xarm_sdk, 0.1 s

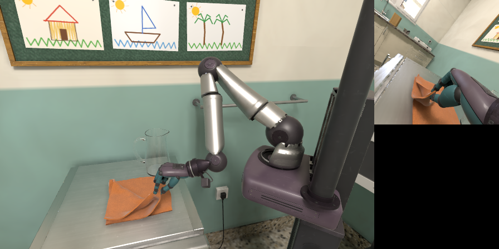R 414 251 98, 45 28 -85, 73 42 53, 0, tips 17 37 125, 20 51 126, 6 45 63, -10 43 56, -22 42 51. Camera 35 695 576, 47 -81 -36, -86 -51 1
arm.set_servo_cartesian([413.9, 251.3, 98.5, 147.9, -1.0, 120.6])
arm.set_gripper_position(0)
arm.move_thumb(17.3, 37.3, 125.4)
arm.move_index(20.2, 51.0, 125.8)
arm.move_middle(6.5, 44.9, 62.6)
arm.move_ring(-10.4, 42.6, 55.7)
arm.move_little(-21.9, 41.8, 51.0)

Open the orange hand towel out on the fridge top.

arm.set_servo_cartesian([405.0, 243.4, 79.3, 150.9, -0.3, 108.6])
arm.move_thumb(17.0, 55.6, 118.6)
arm.move_index(19.5, 35.8, 119.3)
arm.move_middle(6.5, 44.7, 63.2)
arm.move_ring(-10.7, 42.6, 55.5)
arm.move_little(-21.1, 40.9, 51.9)
